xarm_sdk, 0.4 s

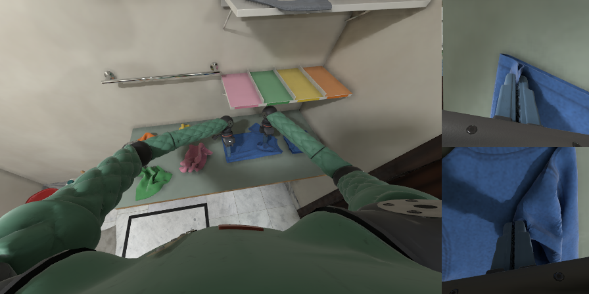R 702 -406 797, -27 -1 -96, -96 -2 27, 2. L 632 -142 791, -58 -1 -81, 81 2 -58, 2. Base. Head -9 54. Camera 138 -16 1602, 57 -8 -82, -15 -99 0
right.set_servo_cartesian([701.9, -405.5, 797.1, 164.3, -0.5, -88.9])
right.set_gripper_position(13)
left.set_servo_cartesian([632.2, -142.0, 791.1, -144.4, -0.2, 91.0])
left.set_gripper_position(19)
base.move(0.0, 0.0, 0.0)
head.move(-8.6, 54.4)

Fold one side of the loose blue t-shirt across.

right.set_servo_cartesian([660.0, -406.4, 817.6, 174.7, 0.0, -89.0])
right.set_gripper_position(0)
left.set_servo_cartesian([614.4, -142.2, 801.2, -150.7, -0.1, 91.0])
left.set_gripper_position(14)
head.move(-8.7, 54.3)
